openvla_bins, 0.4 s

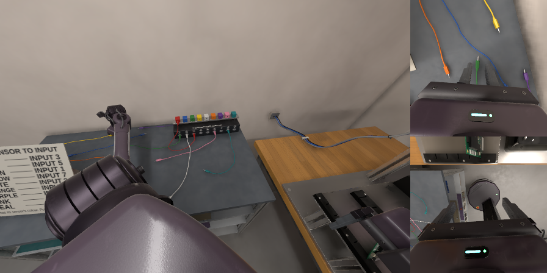R 300 234 255, 0 70 71, 24 69 -68, 110. L -504 4 812, -36 58 73, 26 -68 68, 30. Base. Head 42 45. Camera 1463, 0 -70 -71

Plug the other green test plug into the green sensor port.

128 128 128 128 128 128 255 128 134 133 128 128 128 69 128 128 128 128 128
